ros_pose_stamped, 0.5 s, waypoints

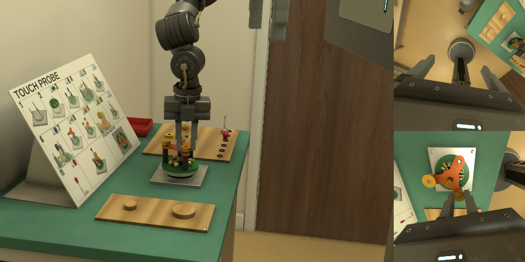R 420 -273 95, 0 0 -100, -99 13 0, 24. L 365 127 452, 0 0 -100, 0 -100 0, 110. Camera 638 967 592, -18 -92 -34, -98 18 3
right_pose: {position: {x: 0.4202, y: -0.2727, z: 0.0951}, orientation: {x: -0.658, y: 0.753, z: -0.001, w: 0.001}}
right_gripper: {position: 0.0241}
left_pose: {position: {x: 0.3653, y: 0.1273, z: 0.4523}, orientation: {x: 1.000, y: 0.001, z: 0.000, w: 0.000}}
left_gripper: {position: 0.1100}

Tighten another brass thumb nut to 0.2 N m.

right_pose: {position: {x: 0.4204, y: -0.2721, z: 0.0939}, orientation: {x: -0.115, y: 0.993, z: -0.001, w: 0.000}}
right_gripper: {position: 0.0143}
left_pose: {position: {x: 0.3656, y: 0.1276, z: 0.4522}, orientation: {x: 1.000, y: 0.001, z: 0.000, w: 0.000}}
